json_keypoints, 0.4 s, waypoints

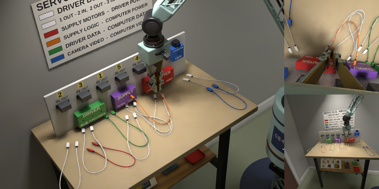R 496 -473 77, 0 -2 -100, 100 0 0, 9. Base. Camera 1314 684 1198, -41 -65 -64, -81 59 -8
{"arm": {"points": [496.2, -470.2, 197.0, 481.7, -473.2, 77.0, 511.2, -473.2, 77.1]}, "base": [0.0, 0.0, 0.000]}

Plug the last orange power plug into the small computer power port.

{"arm": {"points": [495.3, -477.6, 196.1, 485.5, -480.5, 76.1, 505.5, -480.5, 76.2]}, "base": [0.0, -0.1, 0.000]}
